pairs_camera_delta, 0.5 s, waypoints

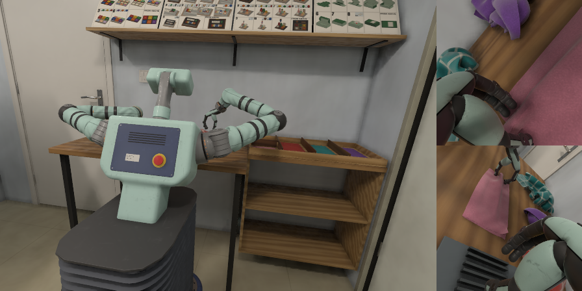R -46 -97 1184, -6 96 27, -87 -18 45, 35, tips 13 16 104, 17 63 105, 3 63 105. L -434 -26 1290, -5 96 27, -15 26 -95, 33, tips 13 -16 104, 18 -63 105, 4 -62 105. Base. Camera 1158, 6 -96 -27

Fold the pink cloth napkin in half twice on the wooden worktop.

R: position x=+0 y=+0 z=+0 grip=+1 thumb thumb_x=+0 thumb_y=+0 thumb_z=+0 middle middle_x=+0 middle_y=+0 middle_z=+0 | L: position x=+0 y=+1 z=+0 grip=+35 thumb thumb_x=+0 thumb_y=+18 thumb_z=+0 index index_x=+0 index_y=-16 index_z=+0 middle middle_x=+0 middle_y=-18 middle_z=+0 | base forward=+0 left=+0 turn_left=+0.0
